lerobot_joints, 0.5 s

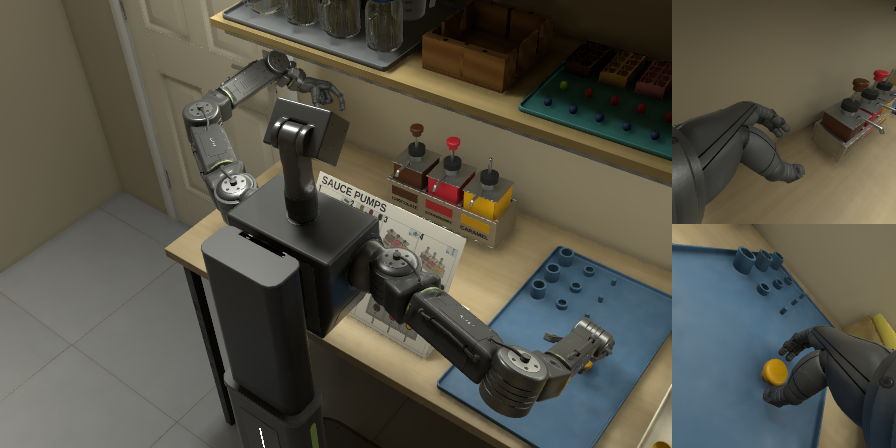R joints 87 110 -112 107 92 -29 -14, 347 -523 34, 0 0 -100, 100 10 0, 50, tips 13 8 105, 20 71 106, 5 71 106, -8 34 55, -18 33 50. L joints 98 65 -96 66 138 -64 -10, 580 357 243, -16 -62 -77, -97 25 0, 49, tips 13 -8 104, 20 -70 106, 5 -70 106, -8 -34 55, -18 -33 50. Torso joints 731. Base. Camera -767 -805 1391, 56 50 -66, 62 -78 -6
{"right_j1.pos": 86.8, "right_j2.pos": 110.4, "right_j3.pos": -112.3, "right_j4.pos": 107.3, "right_j5.pos": 92.3, "right_j6.pos": -29.1, "right_j7.pos": -13.9, "right_grip.pos": 62, "right_thumb_x.pos": 12.6, "right_thumb_y.pos": 7.9, "right_thumb_z.pos": 104.7, "right_index_x.pos": 20.2, "right_index_y.pos": 70.8, "right_index_z.pos": 105.7, "right_middle_x.pos": 5.4, "right_middle_y.pos": 70.7, "right_middle_z.pos": 105.6, "right_ring_x.pos": -8.4, "right_ring_y.pos": 33.8, "right_ring_z.pos": 55.4, "right_little_x.pos": -18.0, "right_little_y.pos": 33.1, "right_little_z.pos": 49.9, "left_j1.pos": 97.8, "left_j2.pos": 65.3, "left_j3.pos": -96.2, "left_j4.pos": 66.3, "left_j5.pos": 138.4, "left_j6.pos": -63.8, "left_j7.pos": -10.4, "left_grip.pos": 61, "left_thumb_x.pos": 12.6, "left_thumb_y.pos": -8.4, "left_thumb_z.pos": 104.5, "left_index_x.pos": 20.3, "left_index_y.pos": -69.7, "left_index_z.pos": 105.7, "left_middle_x.pos": 5.3, "left_middle_y.pos": -70.2, "left_middle_z.pos": 105.5, "left_ring_x.pos": -8.2, "left_ring_y.pos": -33.9, "left_ring_z.pos": 55.5, "left_little_x.pos": -17.8, "left_little_y.pos": -32.6, "left_little_z.pos": 49.9, "t1.pos": 731.2, "forward.pos": 0.0, "left.pos": 0.0, "turn_left.pos": 0.0}

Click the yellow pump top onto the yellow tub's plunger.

{"right_j1.pos": 87.2, "right_j2.pos": 110.0, "right_j3.pos": -113.5, "right_j4.pos": 107.2, "right_j5.pos": 91.5, "right_j6.pos": -28.2, "right_j7.pos": -13.3, "right_grip.pos": 62, "right_thumb_x.pos": 12.7, "right_thumb_y.pos": 7.5, "right_thumb_z.pos": 104.7, "right_index_x.pos": 20.2, "right_index_y.pos": 71.0, "right_index_z.pos": 105.7, "right_middle_x.pos": 5.4, "right_middle_y.pos": 70.8, "right_middle_z.pos": 105.5, "right_ring_x.pos": -8.4, "right_ring_y.pos": 34.0, "right_ring_z.pos": 54.6, "right_little_x.pos": -17.5, "right_little_y.pos": 33.2, "right_little_z.pos": 49.4, "left_j1.pos": 100.2, "left_j2.pos": 65.1, "left_j3.pos": -99.7, "left_j4.pos": 66.3, "left_j5.pos": 140.2, "left_j6.pos": -63.3, "left_j7.pos": -11.1, "left_grip.pos": 61, "left_thumb_x.pos": 12.9, "left_thumb_y.pos": -7.7, "left_thumb_z.pos": 104.5, "left_index_x.pos": 20.3, "left_index_y.pos": -69.5, "left_index_z.pos": 105.7, "left_middle_x.pos": 5.2, "left_middle_y.pos": -70.3, "left_middle_z.pos": 105.5, "left_ring_x.pos": -8.2, "left_ring_y.pos": -34.0, "left_ring_z.pos": 55.5, "left_little_x.pos": -17.5, "left_little_y.pos": -32.5, "left_little_z.pos": 49.8, "t1.pos": 729.4, "forward.pos": -0.1, "left.pos": 0.0, "turn_left.pos": 0.0}
